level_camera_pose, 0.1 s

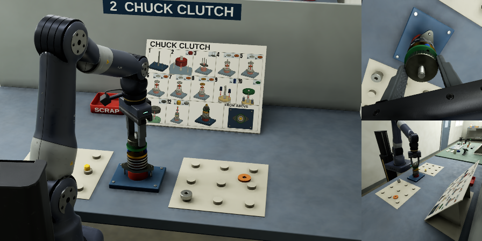R -132 869 1520, 0 100 0, -56 0 83, 51. Base. Camera 1012, 0 47 88, 100 0 0
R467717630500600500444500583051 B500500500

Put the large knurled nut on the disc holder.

R467717630500600500423500564038
